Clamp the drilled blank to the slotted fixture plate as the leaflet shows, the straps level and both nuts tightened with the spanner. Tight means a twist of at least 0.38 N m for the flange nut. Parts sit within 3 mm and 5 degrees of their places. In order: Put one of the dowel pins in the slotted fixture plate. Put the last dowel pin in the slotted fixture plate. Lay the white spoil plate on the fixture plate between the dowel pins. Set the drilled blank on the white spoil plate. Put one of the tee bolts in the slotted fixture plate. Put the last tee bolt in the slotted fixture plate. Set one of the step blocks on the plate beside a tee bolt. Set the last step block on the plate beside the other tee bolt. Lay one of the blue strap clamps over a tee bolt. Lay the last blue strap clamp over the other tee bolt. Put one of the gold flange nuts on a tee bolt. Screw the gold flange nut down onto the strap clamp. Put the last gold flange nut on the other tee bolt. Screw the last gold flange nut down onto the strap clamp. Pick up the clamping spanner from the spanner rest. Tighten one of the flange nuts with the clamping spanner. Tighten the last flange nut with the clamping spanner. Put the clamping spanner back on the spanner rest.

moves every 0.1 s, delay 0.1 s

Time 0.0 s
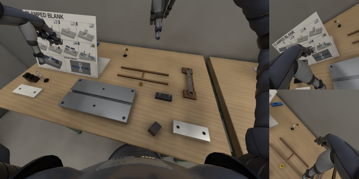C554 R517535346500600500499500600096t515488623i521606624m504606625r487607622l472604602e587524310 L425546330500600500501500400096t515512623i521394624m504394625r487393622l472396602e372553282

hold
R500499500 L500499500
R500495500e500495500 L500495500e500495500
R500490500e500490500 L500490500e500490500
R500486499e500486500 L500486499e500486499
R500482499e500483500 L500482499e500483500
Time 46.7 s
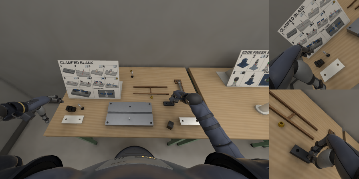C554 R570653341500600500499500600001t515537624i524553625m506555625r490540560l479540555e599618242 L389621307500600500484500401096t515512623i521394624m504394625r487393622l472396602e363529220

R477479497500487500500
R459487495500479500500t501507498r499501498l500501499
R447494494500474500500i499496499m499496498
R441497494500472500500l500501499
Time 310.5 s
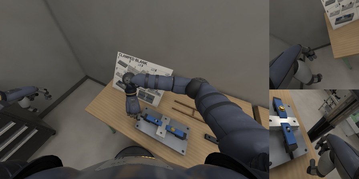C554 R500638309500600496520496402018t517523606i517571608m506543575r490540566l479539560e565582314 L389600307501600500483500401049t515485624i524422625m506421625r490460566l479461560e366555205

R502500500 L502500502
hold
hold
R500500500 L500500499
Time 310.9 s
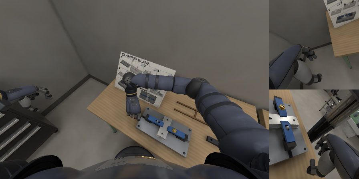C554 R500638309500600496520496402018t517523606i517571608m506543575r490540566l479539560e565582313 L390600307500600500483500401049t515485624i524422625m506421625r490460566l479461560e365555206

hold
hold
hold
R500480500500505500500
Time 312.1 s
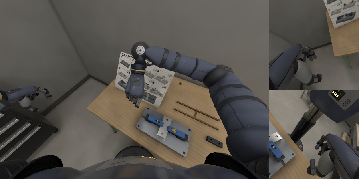C554 R504598311498600497478497402019t517523606i517571608m506543575r490540566l479539560e579565315 L390601307501600500483500401049t515485624i524422625m506421625r490460566l479461560e365555206

R540486529500531499500e547488480
R544494533500532500500e547494475
R546498535500532500500e542498473
R547500537500532500500e538497472
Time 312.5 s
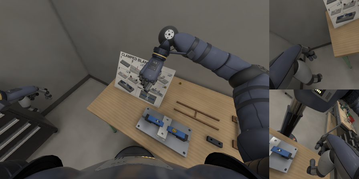C554 R522590325497600498433497426019t517523606i517571608m506543575r490540566l479539560e602560304 L390600307500600500483500401049t515485624i524422625m506421625r490460566l479461560e365555206

R548501537500531499500e533496473
R548500536500531499500e528495475
R548500536501532499500
R548500537501532499500
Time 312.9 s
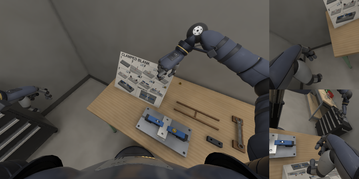C554 R540590339497600499409497459019t517523606i517571608m506543575r490540566l479539560e613559296 L390600307500600500483500401049t515485624i524422625m506421625r490460566l479461560e365555206

R547500536500532499500
R547500537500532499500
R547500537501532499500
R547500537501531500500e508493490
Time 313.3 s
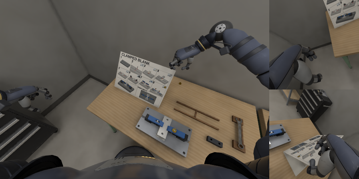C554 R563590357498600500401498513019t517523606i517571608m506543575r490540566l479539560e620557287 L390600307500600500483500401049t515485624i524422625m506421625r490460566l479461560e365555206

R547500536500531500500
R547500537500532499500
R547501537500532499500
R545502536500532499500
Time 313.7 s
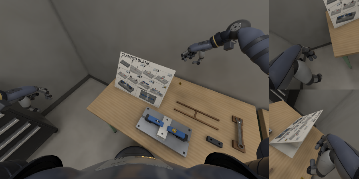C554 R584590373498600500418498557019t517523606i517571608m506543575r490540566l479539560e621555286 L390600307500600500483500401049t515485624i524422625m506421625r490460566l479461560e365555206

R542505534500532499500
R536514529500531499500
R530525525500529498500
R522541518500526498500e498507501
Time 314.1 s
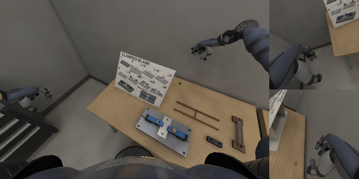C554 R602595386499600500452499588019t517523606i517571608m506543575r490540566l479539560e619556288 L390600307500600500483500401049t515485624i524422625m506421625r490460566l479461560e365555206

R514554513501522499500
R506562506501519499500
R500565502500517500500
R497565500500516500500
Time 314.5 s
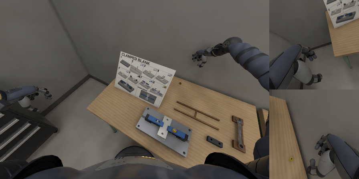C554 R608617391500600500483500599019t517523606i517571608m506543575r490540566l479539560e618563288 L390600307500600500483500401049t515485624i524422625m506421625r490460566l479461560e365555206

R498565500500517499500
R498564500500516499500e486521508
R498560500500515500500
R498548500501513500500
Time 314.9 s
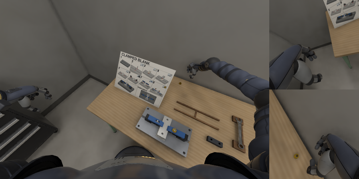C554 R608645391500600500507500600019t517523606i517571608m506543575r490540566l479539560e612572292 L390600307500600500483500401049t515485624i524422625m506421625r490460566l479461560e365555206

R498534499501509499500
R499517500500504499500
R499506500
hold
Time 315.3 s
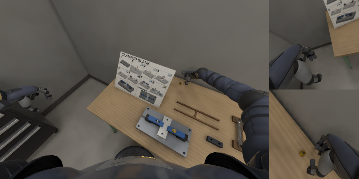C554 R607657391500600500518500598019t517523606i517571608m506543575r490540566l479539560e609577293 L390600307500600500483500401049t515485624i524422625m506421625r490460566l479461560e365555206

R500500500500500500500
R500500500
R499500500500501500500
R498502500500506500500
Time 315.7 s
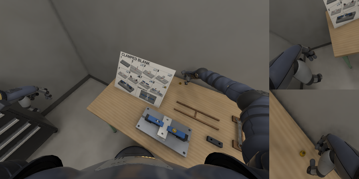C554 R607657391500600500519500598019t517523606i517571608m506543575r490540566l479539560e609577293 L390600307500600500483500401049t515485624i524422625m506421625r490460566l479461560e365555206

R496504501500512500500
R495506502500516500500
R495507502500518500500
R496506502500519499500
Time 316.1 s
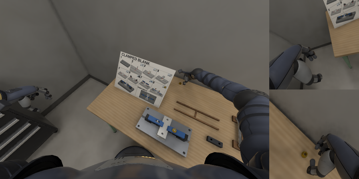C554 R606659391499600500540500592019t517523606i517571608m506543575r490540566l479539560e606579295 L390600307500600500483500401049t515485624i524422625m506421625r490460566l479461560e365555206

R495506502500519499500
R495507501500519500500
R496507501500517500500
R496508501500512500500
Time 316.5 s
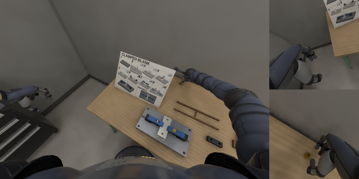C554 R604662392500600500561500579019t517523606i517571608m506543575r490540566l479539560e601581298 L390600307500600500483500401049t515485624i524422625m506421625r490460566l479461560e365555206

R497511501500508500500
R499515500
R500515500
R500510500
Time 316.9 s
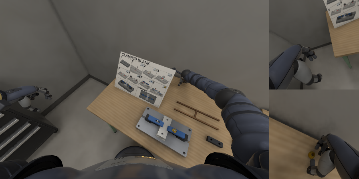C554 R603667392500600500569500573019t517523606i517571608m506543575r490540566l479539560e595584301 L390600307500600500483500401049t515485624i524422625m506421625r490460566l479461560e365555206

hold
hold
hold
Rt500505500i500495500
hold
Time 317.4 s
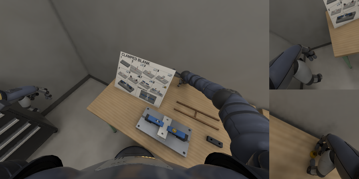C554 R603669392500600500568500573017t517524606i517570608m506543575r490540566l479539560e593586301 L390600307500600500483500401049t515485624i524422625m506421625r490460566l479461560e365555206

Ri500495500
Ri501495500
Ri501495500
Rt500501500i500495500
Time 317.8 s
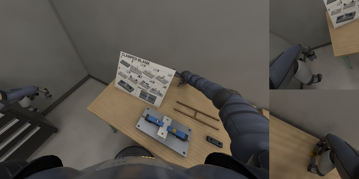C554 R603669392500600500568500573010t517529606i518563608m506543575r490540566l479539560e593586301 L390600307500600500483500401049t515485624i524422625m506421625r490460566l479461560e365555206

Rt500503500i500495500
Rt500504500i500495500
Rt500499500i500499499
Rt501502499i501497498m500500498r500501499l500500499
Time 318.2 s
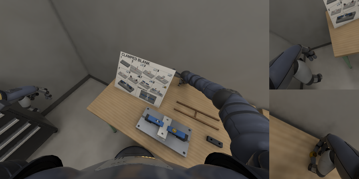C554 R603669392500600500568500573007t517530606i518560609m506543575r490540566l479539560e593585301 L390600307500600500483500401049t515485624i524422625m506421625r490460566l479461560e365555206

Rt501503499i501496497m500500497r500500497l501500497
Rt501504499m500500497
Rt500503499i501495498m500500497r500500497
Rm500500497r500500497l500500498
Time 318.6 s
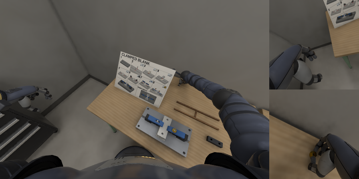C554 R603669392500600500568500573006t518531606i518561608m507543571r490540563l479539557e593585301 L390600307500600500483500401049t515485624i524422625m506421625r490460566l479461560e365555206

Rm500500497l500500498
Rm500500497r500500497l500500498
Rt500503499i500495498m500500497l500501498
hold
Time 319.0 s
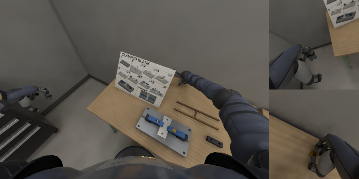C554 R603669392500600500568500573005t518532606i518560608m507543567r490540560l479540554e593585301 L390600307500600500483500401049t515485624i524422625m506421625r490460566l479461560e365555206

R500499500m500501498r500501498l500501498
R500493500e505493501
R500485500
R500476500m500500499r499502499l500501499
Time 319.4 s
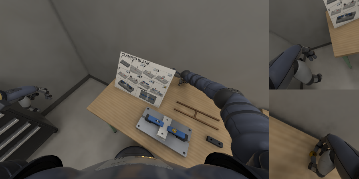C554 R603667392500600500568500573005t518532607i518560608m507544565r490541558l479541553e594584301 L390600307500600500483500401049t515485624i524422625m506421625r490460566l479461560e365555206

R501470500
R500473500
R500480500
R500489500
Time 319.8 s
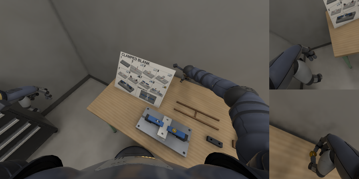C554 R603655392500600500568500573005t518532607i518560608m507544565r490542557l478541552e601578300 L390600307500600500483500401049t515485624i524422625m506421625r490460566l479461560e365555206

hold
hold
hold
B500500497
B500500487
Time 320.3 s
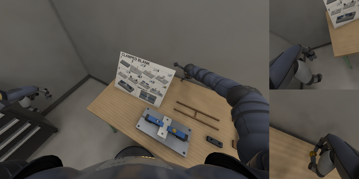C554 R603654392500600500568500573005t518532607i518560608m507544565r490542557l478541552e602578299 L390600307500600500483500401049t515485624i524422625m506421625r490460566l479461560e365555206

B500500471
R502500499 L502500501 B500500456
R503501499 B500500445
R503501499 L502499501 B500500436
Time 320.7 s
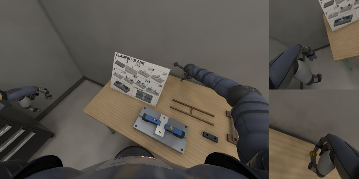C554 R603654392500600500568500573005t518532607i518560608m507544565r490542557l478541552e602578299 L390601307501600500483500401049t515485624i524422625m506421625r490460566l479461560e366555206

B500500430
L500500500 B500500426
B500500427
B500500431
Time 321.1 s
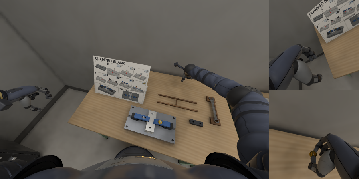C554 R604654392500600500568500573005t518532607i518560608m507544565r490542557l478541552e602578299 L390600307500600500483500401049t515485624i524422625m506421625r490460566l479461560e365555206

B500500438
B500500447
B500500459
L499500499 B500500474
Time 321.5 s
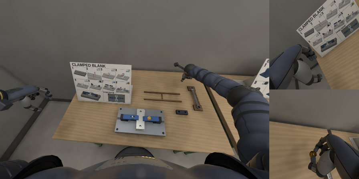C554 R603654392500600500568500573005t518532607i518560608m507544565r490542557l478541552e603578297 L390600307500600500483500401049t515485624i524422625m506421625r490460566l479461560e364555208

R498499501 B500500489
R497499501 L498500498
hold
hold
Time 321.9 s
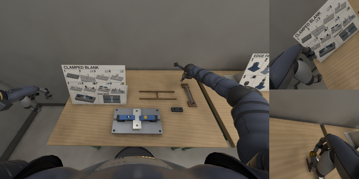C554 R603654392500600500568500573005t518532607i518560608m507544565r490542557l478541552e602578299 L390600307500600500483500401049t515485624i524422625m506421625r490460566l479461560e365555206

hold
hold
R484498488500493500500
R467496475500485500500
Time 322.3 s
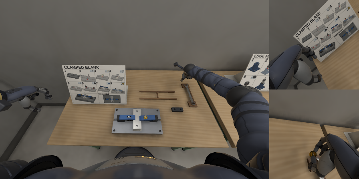C554 R602654392500600500568500574005t518532607i518560608m507544565r490542557l478541552e604577298 L390600307500600500483500401049t515485624i524422625m506421625r490460566l479461560e365555206

R457494466500481500500
R452494462500478500500
R448494460499477501500e519493483
R448495460499477501500e514493487
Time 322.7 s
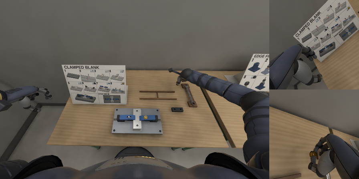C554 R586651380500600501547499588005t518532607i518560608m507544565r490542557l478541552e612576291 L390600307500600500483500401049t515485624i524422625m506421625r490460566l479461560e365555206

R448494461499477500500e510496490
R448494461499477500500e507498492
R448494461499477501500e504500495
R449495461500476501500e501501498
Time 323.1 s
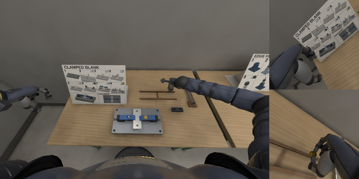C554 R563649363500600500515500599005t518532607i518560608m507544565r490542557l478541552e616575286 L390601307500600500483500401049t515485624i524422625m506421625r490460566l479461560e365555206

R449495461500477500500e499501502
R449493462499477500500
R448493462499477501500
R448494461499477501500
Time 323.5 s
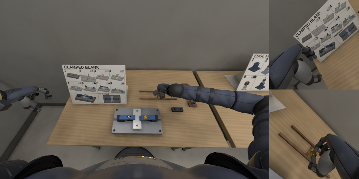C554 R541646346500600500480500598005t518532607i518560608m507544565r490542557l478541552e615575287 L390600307500600500483500401049t515485624i524422625m506421625r490460566l479461560e365555206

R449494461499477500500t499503498i501495498e485505514
R449494461500477500500e481505517
R449494462500477501500e477505519
R449494462499477501500e473506521
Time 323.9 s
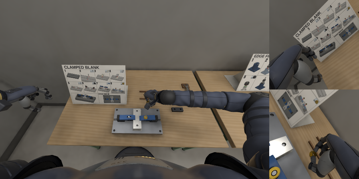C554 R516643328500600500445500583005t517532606i518560608m507544565r490542557l478541552e607579295 L390600307500600500483500401049t515485624i524422625m506421625r490460566l479461560e365555206

R449493462499478500500e469507522
R452494464500479500500e466506522
R461495471500483500500
R473497479500488500500
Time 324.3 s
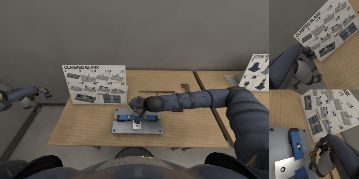C554 R495641312500600500421501561005t517532606i518560608m507544565r490542557l478541552e593581304 L390601307500600500483500401049t515485624i524422625m506421625r490460566l479461560e365555206

R486498489499493501500
hold
hold
hold
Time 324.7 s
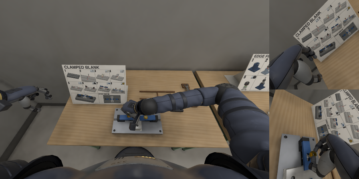C554 R489640308500600499416501554005t517532606i518560608m507544565r490542557l478541552e590581305 L390600307500600500483500401049t515485624i524422625m506421625r490460566l479461560e365555206

hold
hold
R500504500501500501500
R500508500
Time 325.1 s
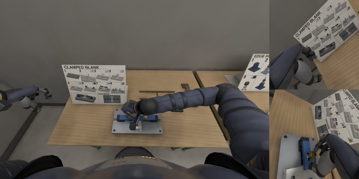C554 R490640308500600499416501554005t517532606i518560608m507544565r490542557l478541552e590581305 L390600307500600500483500401049t515485624i524422625m506421625r490460566l479461560e365555206

R501509500500500502500
R500508501
R500506501
R500502500
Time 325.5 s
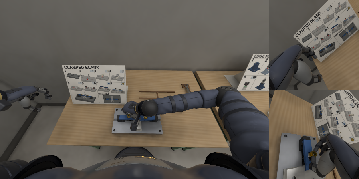C554 R489644308498600499416498554005t517532606i518560609m507544565r490542557l478541552e591584303 L390600307500600500483500401049t515485624i524422625m506421625r490460566l479461560e365555206

hold
hold
hold
R500501500
R500503500
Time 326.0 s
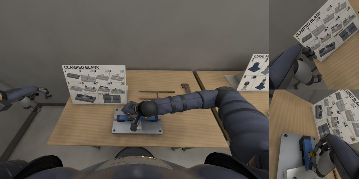C554 R489644308498600499416498554005t517532606i518560609m507544565r490542557l478541552e591584303 L390600307500600500483500401049t515485624i524422625m506421625r490460566l479461560e365555206

R500504500
R500505500
R500505500
R500504500
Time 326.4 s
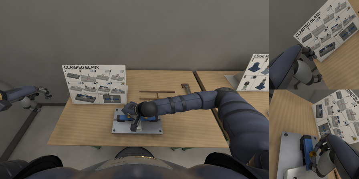C554 R489646308498600499416498554005t517532606i518560609m507544565r490542557l478541552e591585303 L390600307500600500483500401049t515485624i524422625m506421625r490460566l479461560e365555206

hold
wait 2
Rt500502499i500499499m500500501r500500501l500500501
Rt500498500i500504500m500500502r500499502l500500502
Rt499498500i501505500m500500503r500499503l500499502
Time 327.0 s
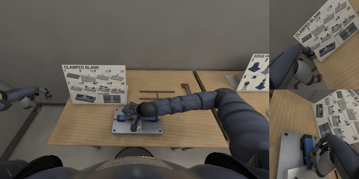C554 R489647308498600499416498554005t517532606i518560609m507544565r490542558l478541552e591586302 L390600307500600500483500401049t515485624i524422625m506421625r490460566l479461560e365555206

Rt496498500i505503500m500500503l501499502
Rt491500500i508499500m500500503r500500502
Rt489502500i510496500r500500502l501500502
Rt492503500i507495500m500500502
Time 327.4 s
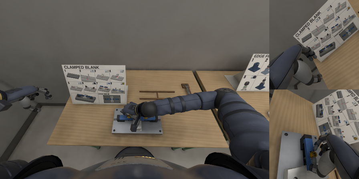C554 R489647308498600499416498554008t511530607i524563609m507544569r490541561l478540555e591586302 L390600307500600500483500401049t515485624i524422625m506421625r490460566l479461560e365555206

Rt498505499i502495499
Rt503507499i497493499r500500501
Rt505507499i495493498m500500501
Rt505505499l500500501
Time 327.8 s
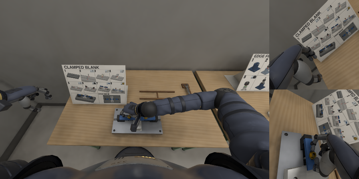C554 R489647308498600499416498554001t507535606i528558608m507544570r490541562l479541556e591586302 L390600307500600500483500401049t515485624i524422625m506421625r490460566l479461560e365555206

Rt505503499
Rt506503498i497497498r500500501
Rt506503498i496497498
Rt506503498i495497498m500500501
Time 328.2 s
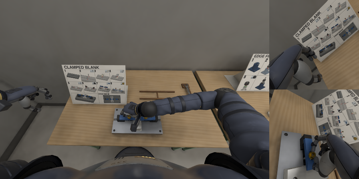C554 R489647309498600499416498554000t510536606i525557608m507544571r490541563l478541557e591585302 L390600307500600500483500401049t515485624i524422625m506421625r490460566l479461560e365555206

Rt506502498
Rt507502499i496498499
R499500498t507502499
Ri498499499
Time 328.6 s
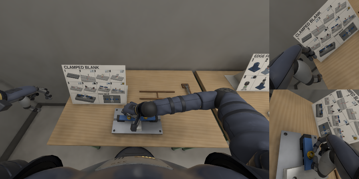C554 R490647309498600499416498554000t513535606i520556608m507544572r490541563l478541557e591585302 L390600307500600500483500401049t515485624i524422625m506421625r490460566l479461560e365555206

Rt505497501i499505501
Rt505495500i499508501
Rt504495500i499508501
Rt500497500i502505500
